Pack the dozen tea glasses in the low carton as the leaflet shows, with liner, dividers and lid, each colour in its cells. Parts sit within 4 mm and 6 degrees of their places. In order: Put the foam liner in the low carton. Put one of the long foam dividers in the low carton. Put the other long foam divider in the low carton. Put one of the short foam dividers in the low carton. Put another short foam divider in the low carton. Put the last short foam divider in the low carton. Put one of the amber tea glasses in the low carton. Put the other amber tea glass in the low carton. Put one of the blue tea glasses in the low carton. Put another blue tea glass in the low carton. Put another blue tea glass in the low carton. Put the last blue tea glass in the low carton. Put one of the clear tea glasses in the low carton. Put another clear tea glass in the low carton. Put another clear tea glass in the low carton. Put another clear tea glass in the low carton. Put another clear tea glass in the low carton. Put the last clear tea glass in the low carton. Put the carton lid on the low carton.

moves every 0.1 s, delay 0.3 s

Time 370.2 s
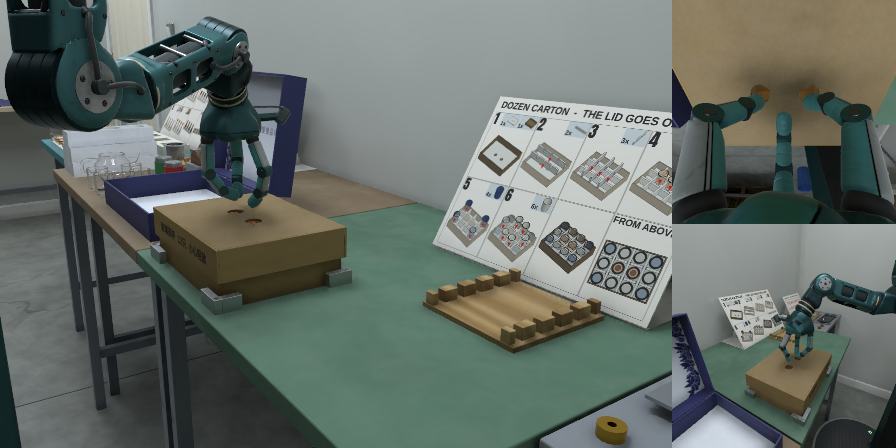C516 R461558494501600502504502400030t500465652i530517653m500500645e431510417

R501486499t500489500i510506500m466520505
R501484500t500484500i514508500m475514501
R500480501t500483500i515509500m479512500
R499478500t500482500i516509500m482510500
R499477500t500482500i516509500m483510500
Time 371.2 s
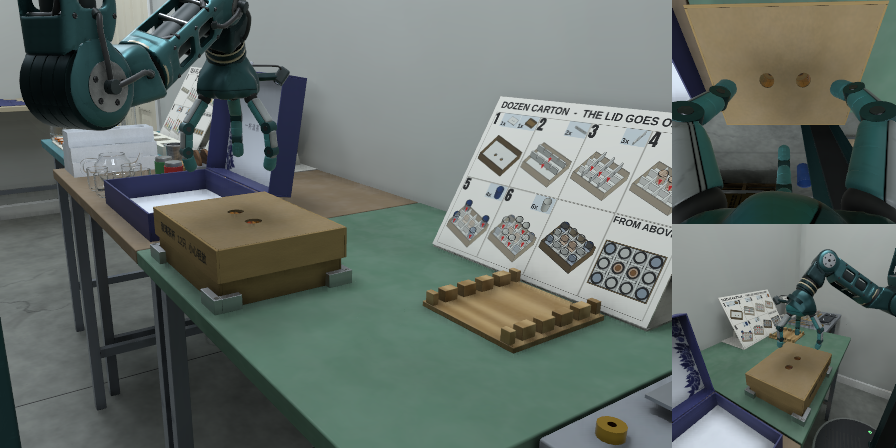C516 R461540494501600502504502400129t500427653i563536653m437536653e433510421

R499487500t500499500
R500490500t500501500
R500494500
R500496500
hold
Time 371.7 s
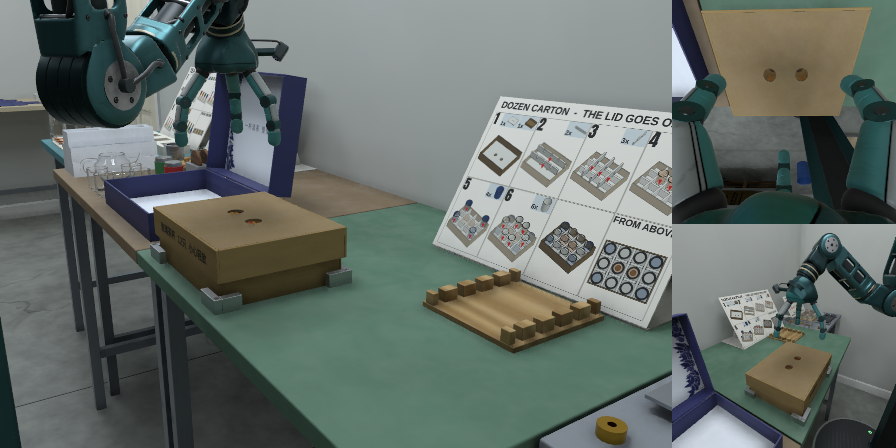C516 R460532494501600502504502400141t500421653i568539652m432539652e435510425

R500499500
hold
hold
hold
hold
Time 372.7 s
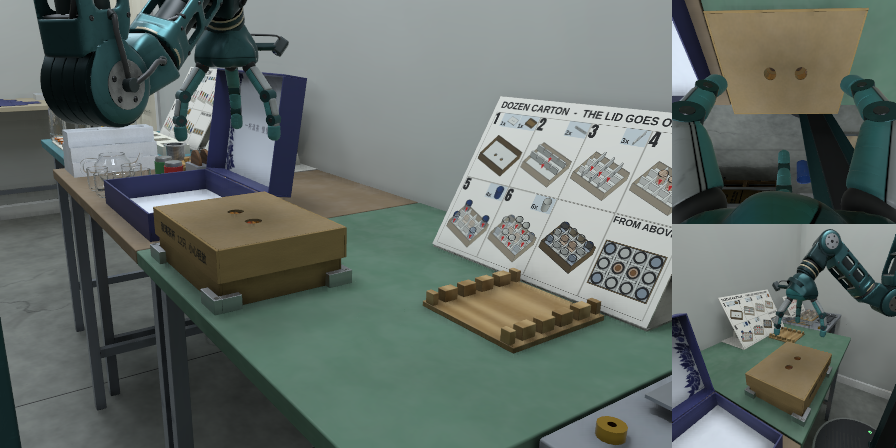C516 R460531494501600502504502400140t500422653i568539652m432539652e436510426

done
